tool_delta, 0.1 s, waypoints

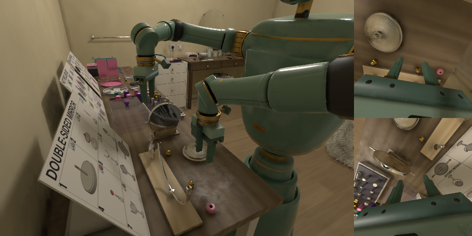R -106 249 666, 0 100 0, -30 1 -95, 52. L 94 370 476, 0 100 1, 42 1 -91, 50. Camera 459, 1 45 89, 100 -2 0

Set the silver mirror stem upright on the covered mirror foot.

R541579533499500500503 L467591516499499500500
